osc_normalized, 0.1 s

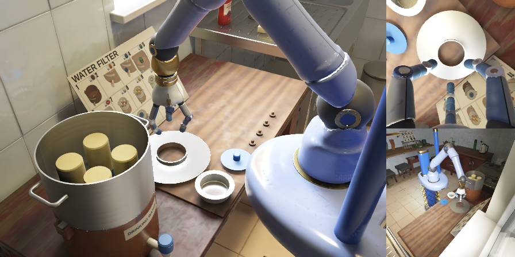R 497 96 139, -1 -1 -100, 94 35 -1, 60, tips 0 -38 146, 33 19 147, -33 19 146. Base. Camera -148 672 805, 54 -57 -62, -73 -68 -1

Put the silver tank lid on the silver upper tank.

[-0.004, -0.001, -0.060, 0.009, 0.002, -0.008, 0.15, 0.000, 0.000, 0.000, 0.000, 0.000, 0.000, 0.000, 0.000, 0.000, 0.000, 0.000, 0.000]
